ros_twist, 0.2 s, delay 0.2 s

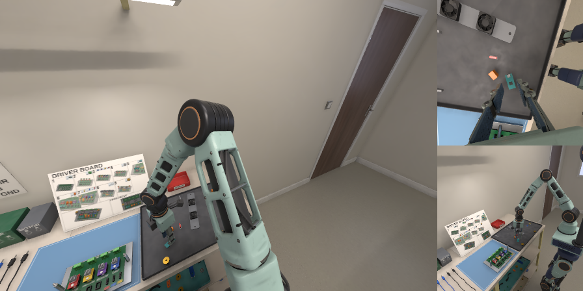R 418 144 64, 0 0 -100, -91 -42 0, 37. Base. Camera 1 95 742, 78 -38 -51, -44 -90 0

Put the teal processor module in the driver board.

twist: {linear: {x: -0.005, y: -0.002, z: -0.023}, angular: {x: 0.00, y: 0.00, z: 0.00}}
gripper: {position: 0.037}
cmd_vel: {linear: {x: 0.000, y: 0.000}, angular: {z: 0.00}}
